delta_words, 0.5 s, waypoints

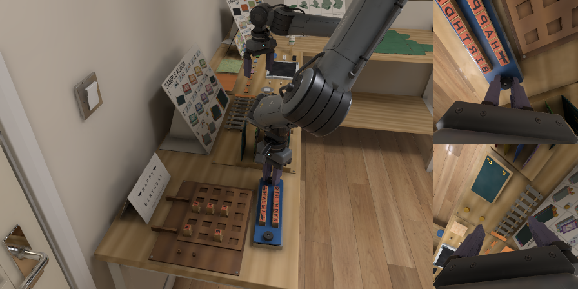R 150 526 1219, 0 100 0, -84 0 -55, 94. L 157 698 788, 0 100 0, -70 0 71, 25. Base. Camera 735, -1 58 81, 100 2 0

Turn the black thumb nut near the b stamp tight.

R away 1 L away 1 cw 16 close 25 B500500500
